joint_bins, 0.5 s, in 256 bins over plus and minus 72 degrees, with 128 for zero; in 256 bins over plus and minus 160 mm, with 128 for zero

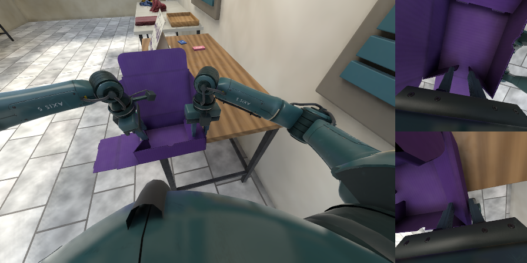R joints 59 32 -60 102 -111 102 -119, 449 -114 842, 0 9 -100, 0 -100 -9, 34. L joints 88 33 -96 98 -95 73 -23, 488 86 856, 12 -15 -98, -99 -3 -12, 33. Torso joints 329. Base. Head -14 49. Camera 104 -20 1254, 64 -16 -75, -25 -97 0

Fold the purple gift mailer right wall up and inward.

130 128 116 125 124 125 129 34 128 128 128 128 128 128 128 78 128 128 128 128 128 128
